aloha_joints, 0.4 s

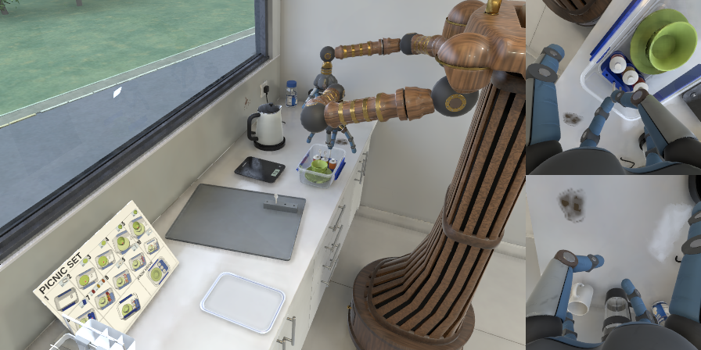R joints 66 77 -97 82 79 -81 49, 695 -539 168, -1 2 -100, 85 -53 -2, 53, tips 0 -37 179, 146 0 158, 0 36 179, -146 0 157. L joints 6 71 -99 93 70 -80 -1, 543 -178 124, 0 -3 -100, 3 100 -3, 0, tips 0 8 178, 116 0 177, 0 -10 179, -116 0 177. Torso joints 502. Base. Camera 151 1445 1102, 35 -74 -57, -91 -42 -2
[0.100, 1.240, -1.734, 1.630, 1.225, -1.401, -0.020, 0.00, 0.000, 0.008, 0.178, 0.116, 0.000, 0.177, 0.000, -0.010, 0.179, -0.116, 0.000, 0.177, 1.159, 1.352, -1.700, 1.433, 1.386, -1.417, 0.862, 0.27, 0.000, -0.037, 0.179, 0.146, 0.000, 0.158, 0.000, 0.036, 0.179, -0.146, 0.000, 0.157, 0.502, 0.000, 0.000, 0.000]

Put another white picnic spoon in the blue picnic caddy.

[0.115, 1.229, -1.736, 1.636, 1.213, -1.382, -0.026, 0.00, 0.000, -0.001, 0.173, 0.116, 0.000, 0.176, 0.000, 0.004, 0.170, -0.116, 0.000, 0.177, 1.159, 1.352, -1.700, 1.433, 1.386, -1.417, 0.862, 0.27, 0.000, -0.037, 0.179, 0.146, 0.000, 0.158, 0.000, 0.036, 0.179, -0.146, 0.000, 0.157, 0.502, 0.000, 0.000, 0.000]
